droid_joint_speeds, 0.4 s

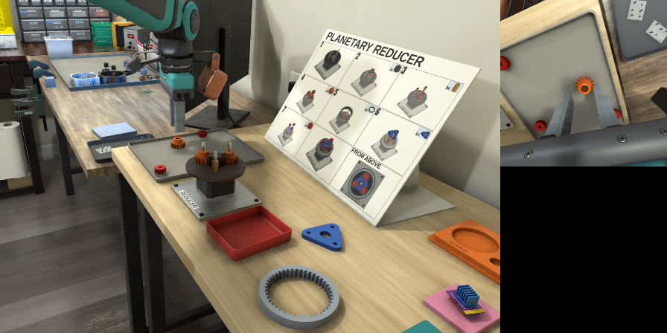R joints -50 7 102 0 71 50, 485 499 61, 0 0 -100, 0 100 0, 31. Camera 255 -378 394, 39 81 -43, 91 -41 5

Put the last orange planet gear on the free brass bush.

[0.00, 0.02, 0.04, 0.00, -0.06, 0.00, 0.72]
